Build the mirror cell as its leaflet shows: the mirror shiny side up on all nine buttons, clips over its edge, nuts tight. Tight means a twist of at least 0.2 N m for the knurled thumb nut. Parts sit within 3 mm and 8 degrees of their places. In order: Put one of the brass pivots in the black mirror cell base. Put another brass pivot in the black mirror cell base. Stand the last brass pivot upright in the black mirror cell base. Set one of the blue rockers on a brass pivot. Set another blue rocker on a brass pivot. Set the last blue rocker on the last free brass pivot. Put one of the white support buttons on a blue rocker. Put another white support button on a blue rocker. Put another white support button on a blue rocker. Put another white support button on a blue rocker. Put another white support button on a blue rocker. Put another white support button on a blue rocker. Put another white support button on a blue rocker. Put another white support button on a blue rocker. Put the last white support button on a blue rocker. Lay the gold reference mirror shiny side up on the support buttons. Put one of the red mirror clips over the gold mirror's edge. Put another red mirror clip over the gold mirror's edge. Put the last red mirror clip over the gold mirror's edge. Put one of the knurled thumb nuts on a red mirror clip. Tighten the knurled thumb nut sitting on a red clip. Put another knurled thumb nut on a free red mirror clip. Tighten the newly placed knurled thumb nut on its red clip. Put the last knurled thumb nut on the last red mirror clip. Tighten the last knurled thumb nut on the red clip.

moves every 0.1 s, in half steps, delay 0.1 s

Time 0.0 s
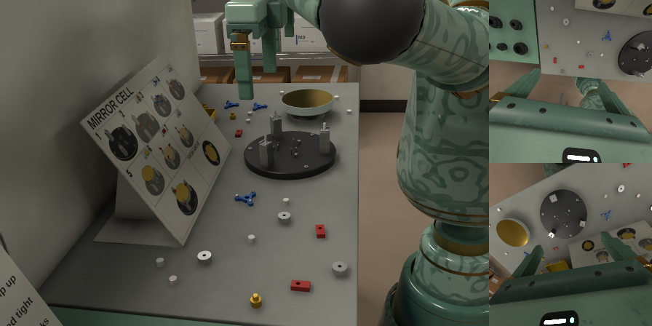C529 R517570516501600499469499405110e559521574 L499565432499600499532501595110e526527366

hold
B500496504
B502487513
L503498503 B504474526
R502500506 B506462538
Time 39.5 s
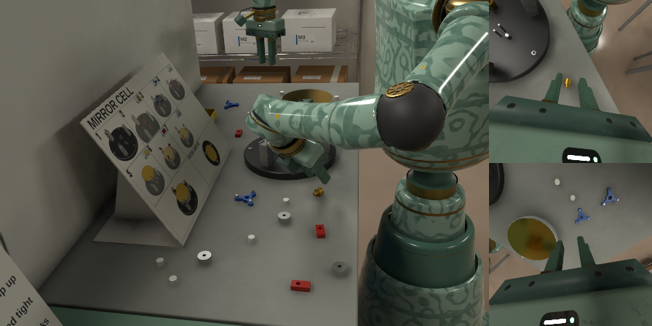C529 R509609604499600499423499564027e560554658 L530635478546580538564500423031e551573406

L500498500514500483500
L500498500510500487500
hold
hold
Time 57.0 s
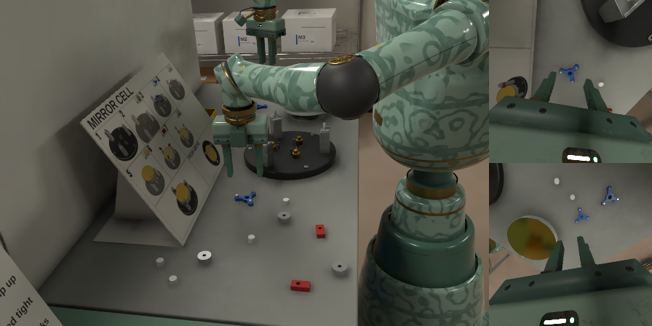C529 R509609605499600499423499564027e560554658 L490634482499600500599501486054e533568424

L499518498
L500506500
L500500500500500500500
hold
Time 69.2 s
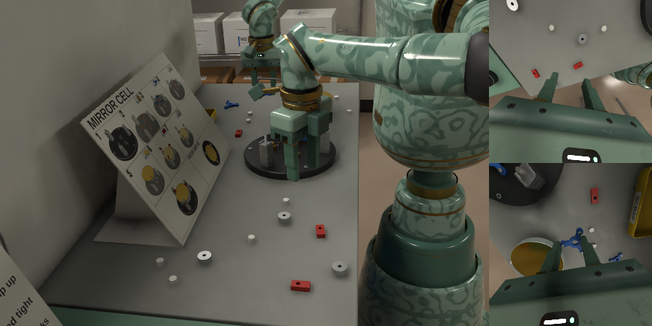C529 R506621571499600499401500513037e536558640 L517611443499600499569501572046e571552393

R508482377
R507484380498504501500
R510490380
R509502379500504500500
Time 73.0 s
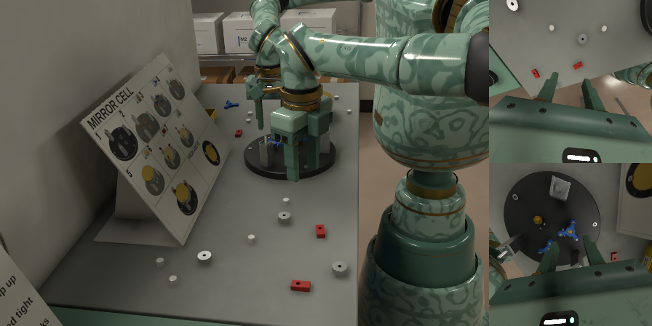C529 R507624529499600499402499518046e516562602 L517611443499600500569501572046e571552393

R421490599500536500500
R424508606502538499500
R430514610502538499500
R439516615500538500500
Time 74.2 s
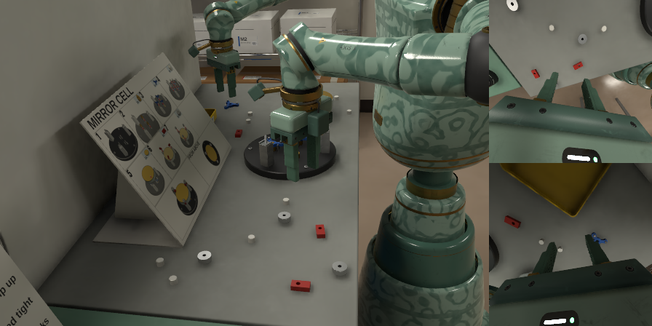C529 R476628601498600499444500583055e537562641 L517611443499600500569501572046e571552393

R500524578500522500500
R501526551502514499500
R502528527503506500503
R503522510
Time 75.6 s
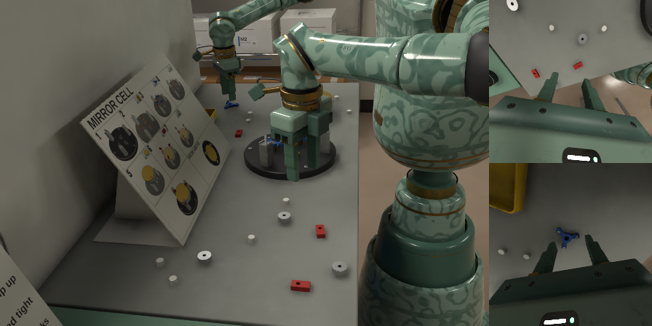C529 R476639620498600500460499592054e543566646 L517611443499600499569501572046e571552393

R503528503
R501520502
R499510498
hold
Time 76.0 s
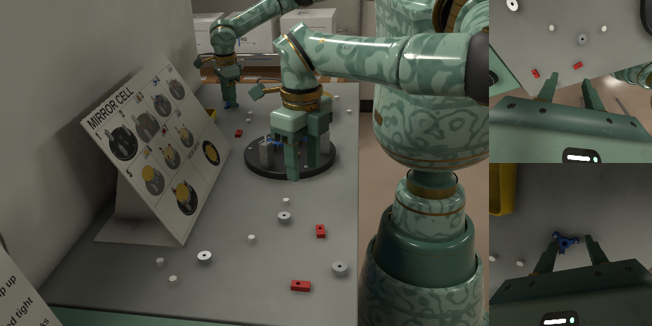C529 R476644620498600500460499592054e542569645 L517611443499600499569501572046e571552393

hold
R500500500500500500460
R500500500500500500460
R502500499500500500460
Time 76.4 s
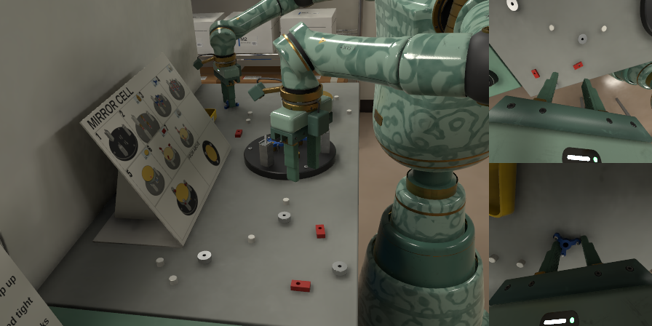C529 R476644620498600500460499592038e542569645 L517611443499600499569501572046e571552393

hold
hold
R501500502
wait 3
R500488500
R499476493
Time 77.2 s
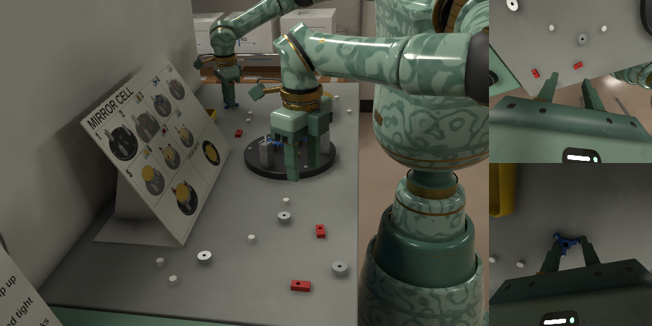C529 R476644620498600500460499592037e542569645 L517611443499600500569501572046e571552393

R499464464
R502460431500502500500
R505464400
R509472381500502500500
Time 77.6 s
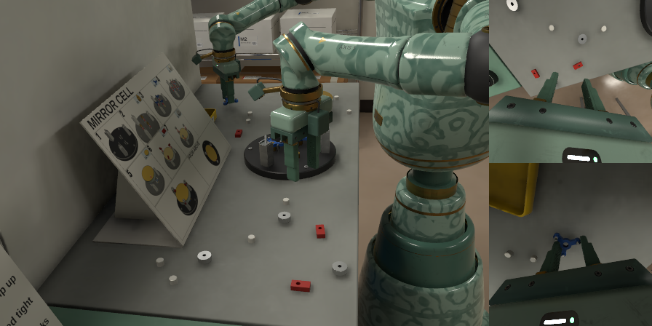C529 R476638613498600500461499592037e541567644 L517611443499600499569501572046e571552393

R514478372
R518478371499502498500
R524476374
R529476378500502500500
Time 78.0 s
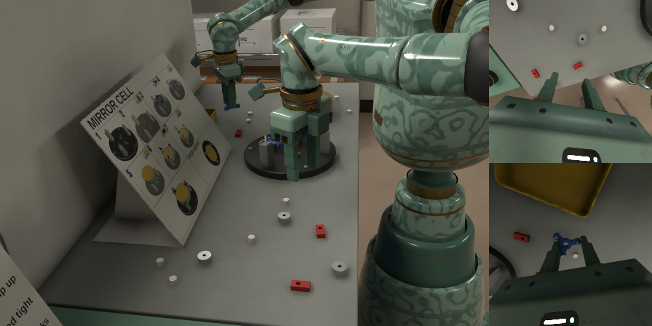C529 R479633587498600501462499592037e533567636 L517611443499600499569501572046e571552393

R537476379498502501500
R544476378
R552476384499502498500
R558476388
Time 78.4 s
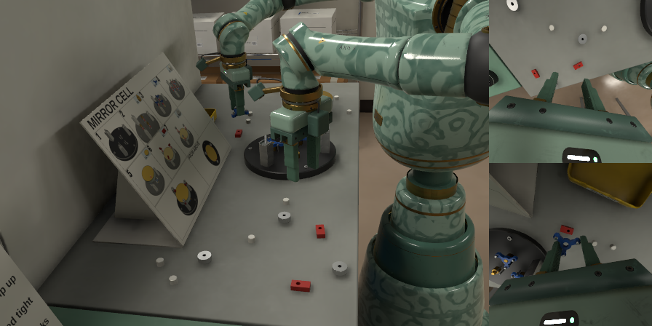C529 R486628562498600500463499593037e525566624 L517611443499600499569501572046e571552393

R566478394500502500500
R574480398500502500500
R579480404
R581484410499502498500
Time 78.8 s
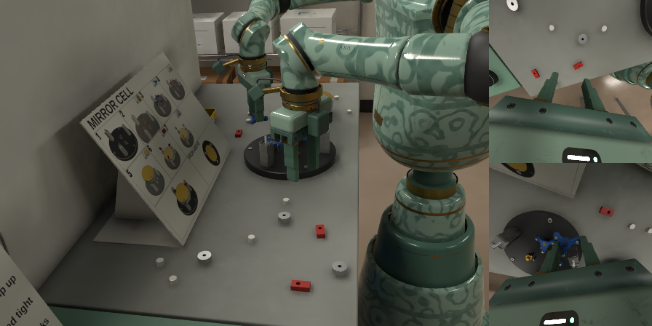C529 R499624539498600501465498594037e519566610 L517611443499600499569501572046e571552393

R576498416
R569516423499502498500
R549530444
R529536469
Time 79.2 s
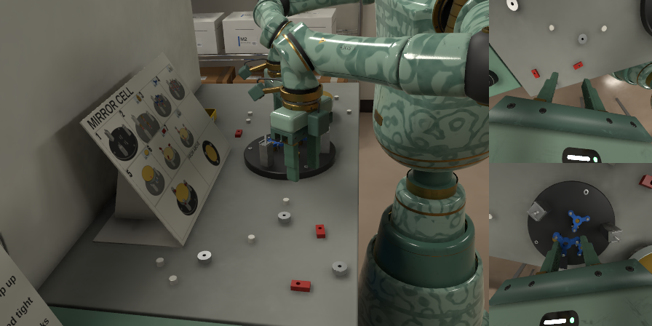C529 R515623521498600501466499594037e516569594 L517611443499600499569501572046e571552393

R514536489
R506530498e506528498
R500518500
R500506500
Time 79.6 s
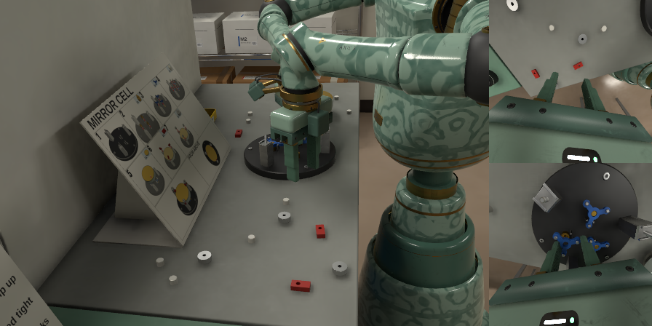C529 R519630517499600500466499594037e517574590 L517611443499600499569501572046e571552393

hold
hold
hold
R502500499500504500500
R503504497500508500500
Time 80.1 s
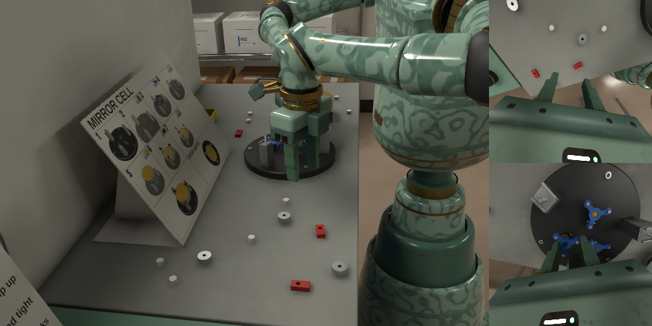C529 R518631517499600500466499594037e517575590 L517611443499600500569501572046e571552393

R504506499500510500500
R504506499500508500500
R503506500
R500508500
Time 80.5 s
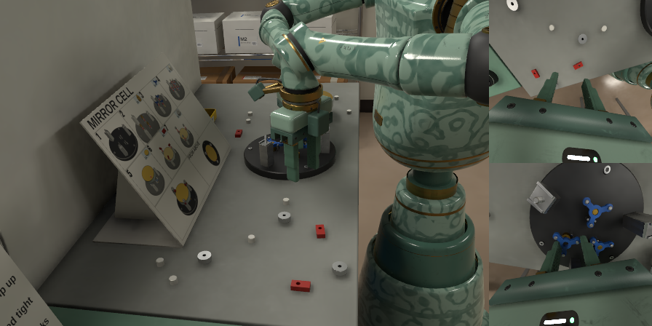C529 R519633517499600500472499596037e517577590 L517611443499600500569501572046e571552393

R498510501
R500510500
R500510500
R500508500
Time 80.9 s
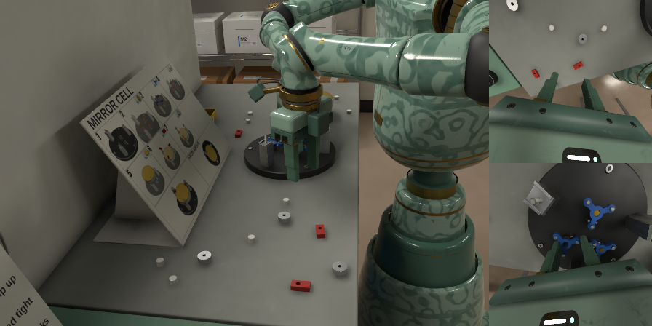C529 R519635516499600500472499596037e518578590 L517611443499600500569501572046e571552393

R501508502
R501506502
R501504502
hold
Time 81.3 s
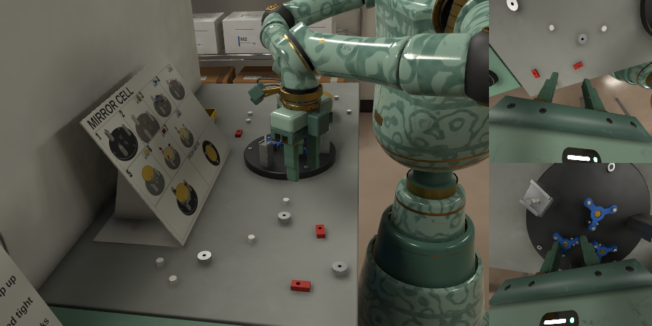C529 R519636517499600500472499596037e518579590 L517611443499600500569501572046e571552393

R500502500500502500500
hold
hold
R501502502500500500514
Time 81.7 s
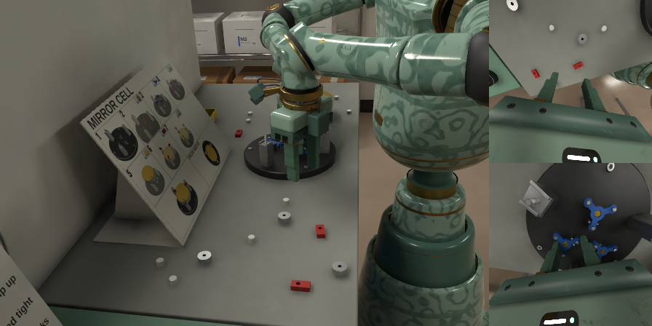C529 R519636517499600500473499596037e518579590 L517611443499600500569501572046e571552393

R501502502500500500509
hold
R502498499
R502496499
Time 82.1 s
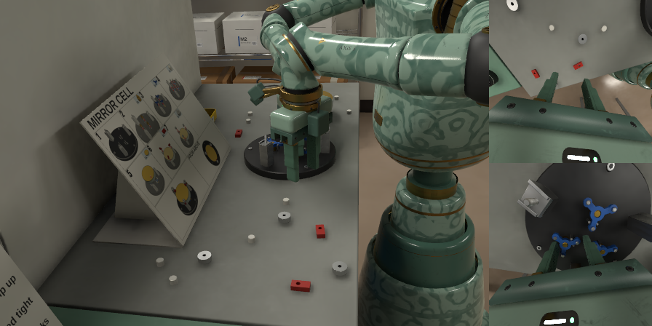C529 R519637517499600500473499596046e518579590 L517611443499600500569501572046e571552393

R500486500
R497472503500498500500
R486454517501492502500
R470442535501486502497
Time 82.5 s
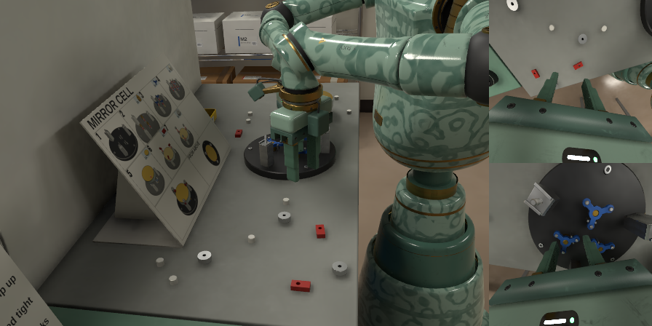C529 R518633517499600500472499596046e518577590 L517611443499600500569501572046e571552393

R447452559500474500507
R430472581500464500497
R421486596500458500500
R422492603500456500500
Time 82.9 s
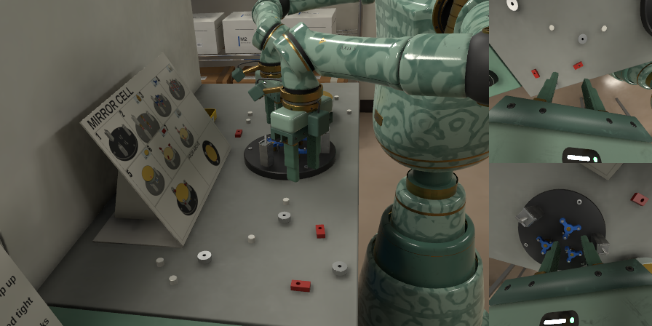C529 R507624530498600500453499588040e517568601 L517611443499600500569501572046e571552393

R430494610502454499500
R445496615502454499495
R458498622500454500500
R474500625500454500497
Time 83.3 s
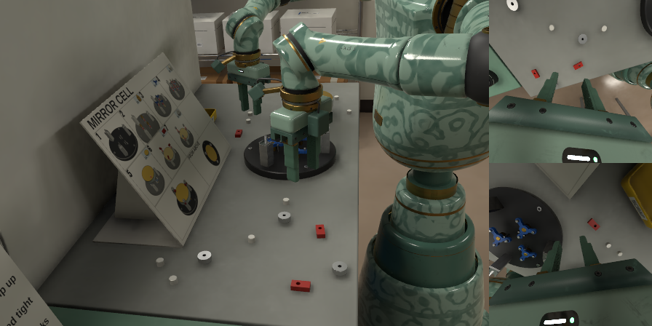C529 R493623553499600499427499568035e522562619 L517611443499600500569501572046e571552393

R487500630501454502500
R499500628501456502500
R508512620500460500500
R511524608502464499500
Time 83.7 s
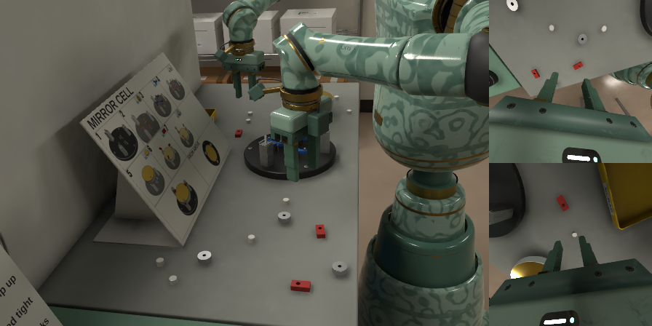C529 R492624580498600498409499541032e533558637 L517611443499600500569501572046e571552393

R509538580502474499500
R505546550502484499503
R501542523501492502500
R499532508501498502495
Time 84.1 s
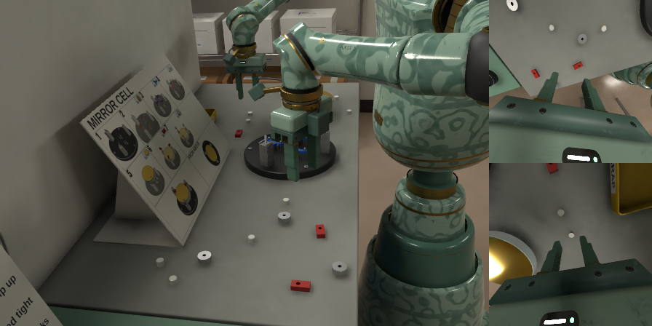C529 R494632595499600499403500525035e542560646 L517611443499600500569501572046e571552393

R501516502
R500506500
hold
hold
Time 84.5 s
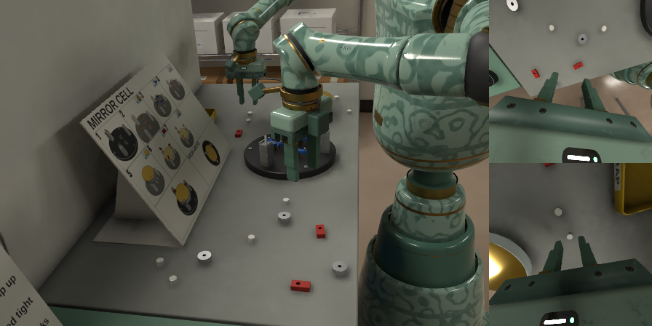C529 R493635595498600499403499525030e542562646 L517611443499600499569501572046e571552393

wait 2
R503508500
R503518500
R503528503
R503532503
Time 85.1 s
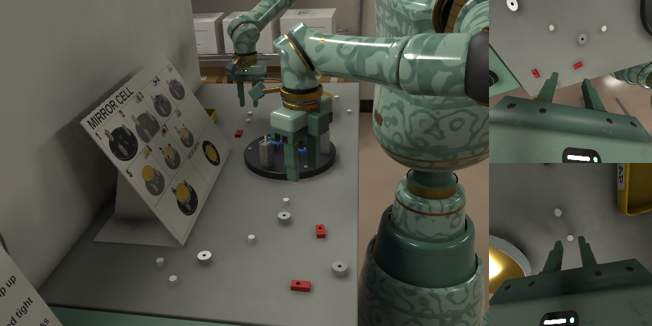C529 R494638595499600499403499525030e542562646 L517611443499600499569501572046e571552393

R501530502
R500522500
R500512500
hold
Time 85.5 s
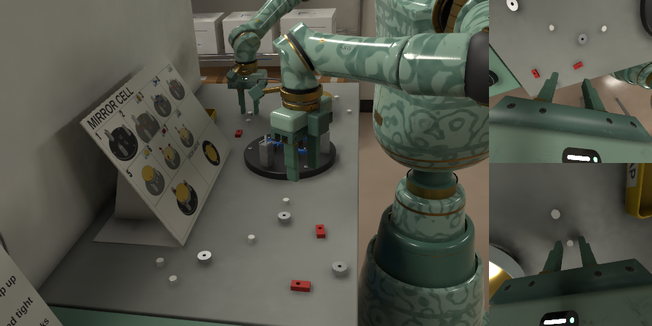C529 R494644595499600499403499525030e541565645 L517611443499600499569501572046e571552393

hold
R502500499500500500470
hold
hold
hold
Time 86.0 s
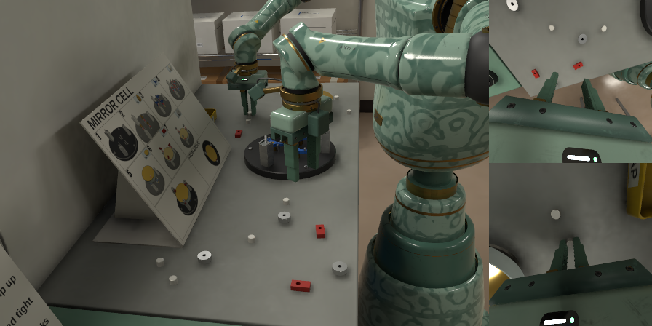C529 R494644595499600499403499525013e541566645 L517611443499600500569501572046e571552393

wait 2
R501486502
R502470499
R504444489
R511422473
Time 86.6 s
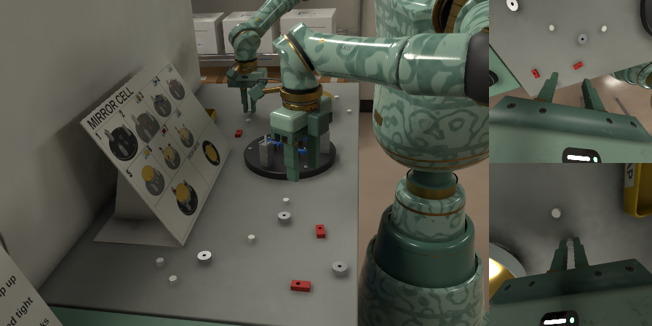C529 R494641595498600499403499525013e542564646 L517611443499600499569501572046e571552393

R520418442
R526426412
R534448387
R539466374
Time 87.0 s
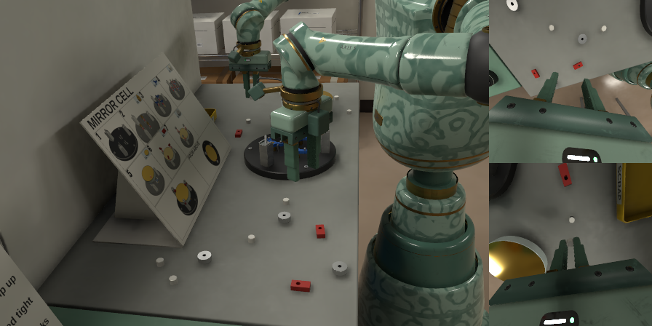C529 R497626584498600499403498525013e539558643 L517611443499600499569501572046e571552393

R542478375
R544478378
R546478379
R546478374
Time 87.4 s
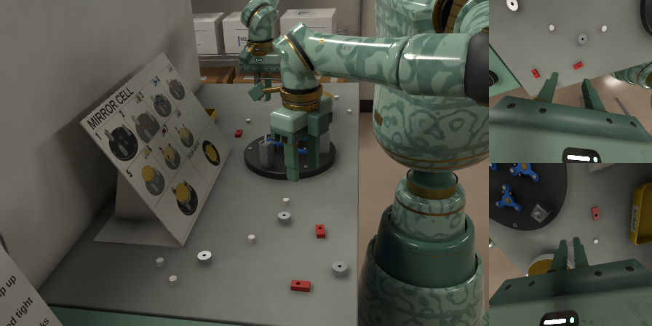C529 R505620558498600499403498525013e527557629 L517611443499600499569501572046e571552393

R543480373
R540488376
R535514388
R529544406
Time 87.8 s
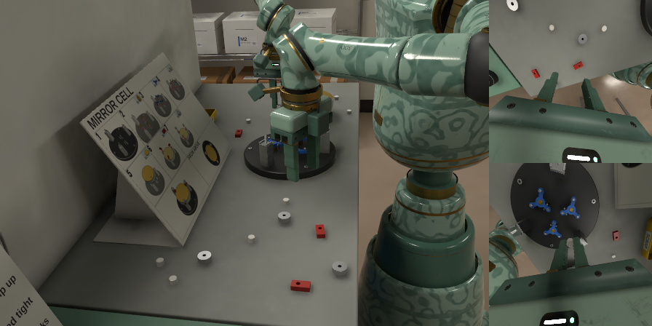C529 R514616532499600500403499525013e517557606 L517611443499600499569501572046e571552393

R520558442
R510556474
R502544493
R500532500
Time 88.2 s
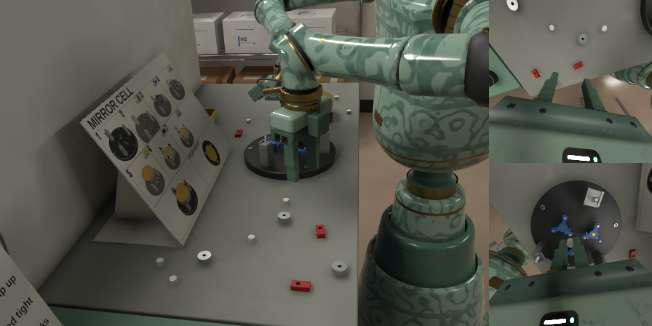C529 R519626519499600500403499525013e515564592 L517611443499600499569501572046e571552393

R500518500
hold
hold
hold
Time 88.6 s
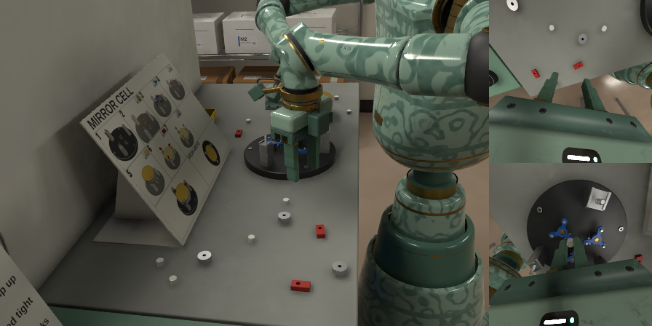C529 R519630518499600499403499525013e516567591 L517611443499600500569501572046e571552393

R501504504
R502510506
R502512506
R503510503
R501508502
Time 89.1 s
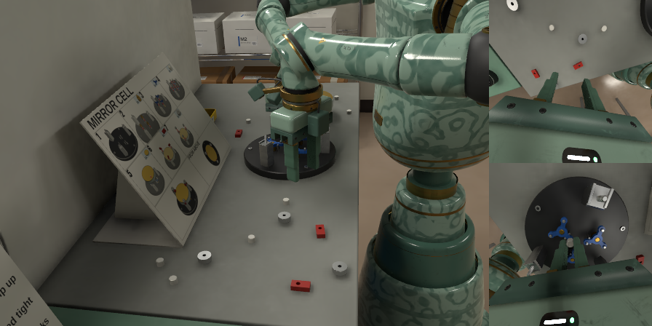C529 R519632519499600499403499525013e516568592 L517611443499600500569501572046e571552393

R503508500
hold
hold
R500498500
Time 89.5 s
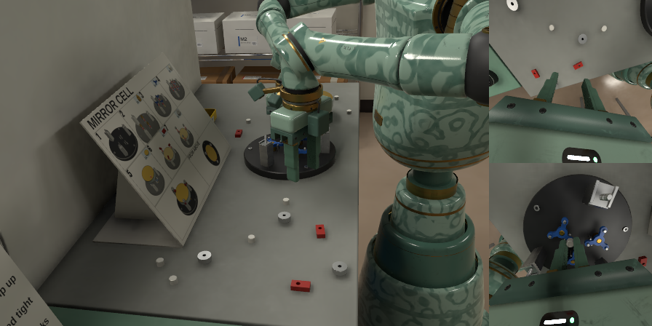C529 R519634519499600499403499525013e516569592 L517611443499600500569501572046e571552393

hold
R500498500500500500515
R500500500500500500509
hold
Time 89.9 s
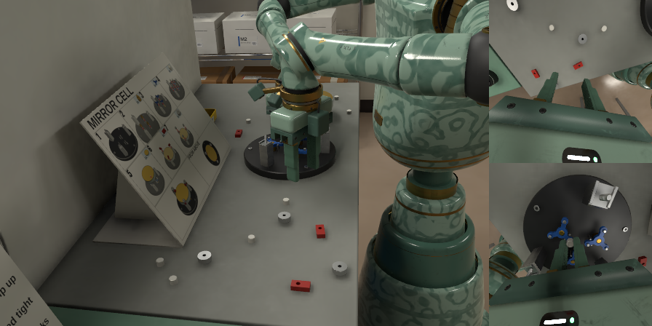C529 R519634519499600499403499525021e516569592 L517611443499600500569501572046e571552393

hold
R501496502
R501488502
R497476503
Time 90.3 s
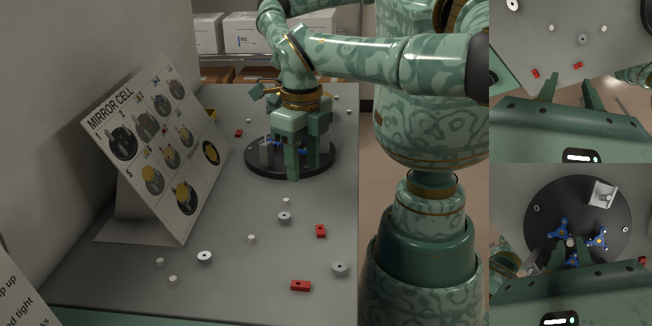C529 R519633519499600499403499525022e516569592 L517611443499600500569501572046e571552393

R481466515
R464464532500500500505
R440476552
R421494570
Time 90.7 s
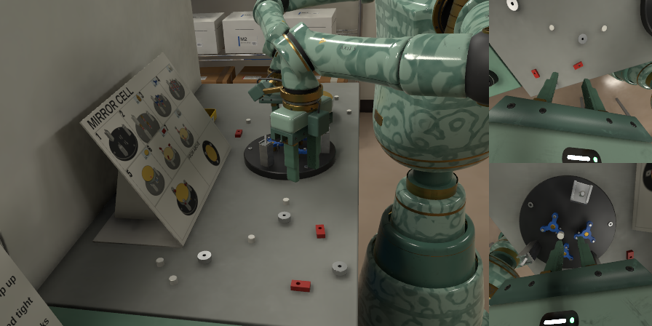C529 R514627524498600499403499525027e516564596 L517611443499600500569501572046e571552393

R415504586
R421504596
R435502603
R450502609500500500504
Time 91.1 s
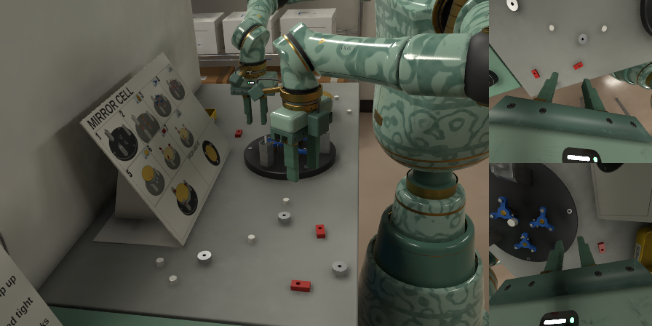C529 R497627542499600499403499525027e518561610 L517611443499600500569501572046e571552393

R467502620
R487504622
R500506617
R507508600
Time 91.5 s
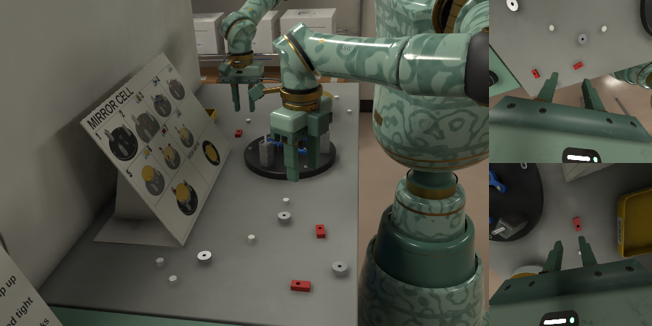C529 R491628567499600498403499525031e526560627 L517611443499600500569501572046e571552393

R507516577
R502526553500500500503
R500528526
R501524507503500500496
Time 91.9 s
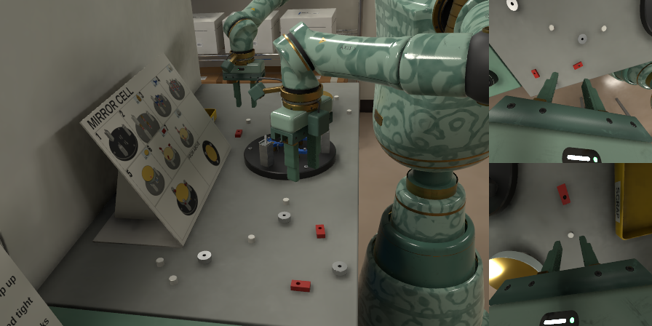C529 R492632581499600498403499525034e534560638 L517611443499600500569501572046e571552393

R501514502
R502506499500500500500
hold
hold
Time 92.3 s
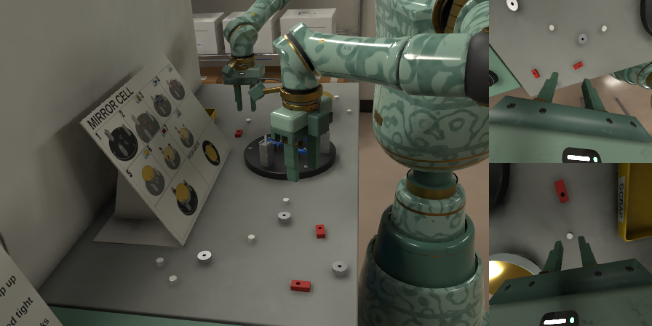C529 R492635582499600499403499525030e534562638 L517611443499600500569501572046e571552393

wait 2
R501508502
R503518503
R503530503
R501534502
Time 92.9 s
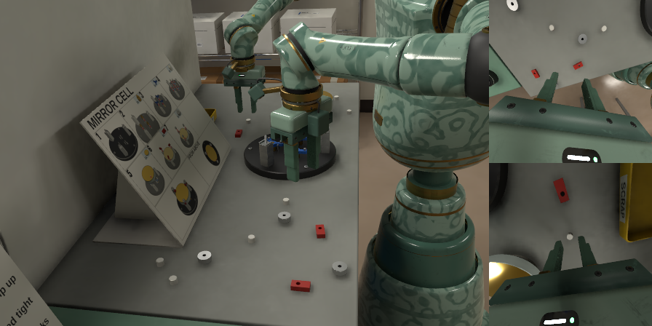C529 R492637582499600499403499525030e534563638 L517611443499600500569501572046e571552393

R501532502
R501522502
R503512500
R502504499
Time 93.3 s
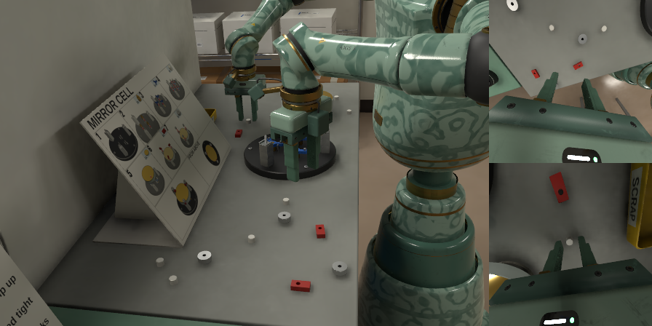C529 R492643582499600499403499525030e534566638 L517611443499600500569501572046e571552393

hold
R500500500
R500500500500500500470
hold
